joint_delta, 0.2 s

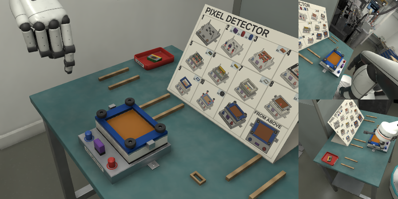R joints -31 5 85 -95 155 61, 461 114 227, 0 -1 -100, -21 -98 1, 48, tips 22 19 177, 22 114 178, 9 62 106, -14 57 94, -30 55 85. Torso joints 355. Base. Camera 68 -517 611, 61 52 -59, 64 -77 -2

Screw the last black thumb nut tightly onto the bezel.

R466500480475517449505t500497500i500502500m500500500r500500500l500500500 B500500500
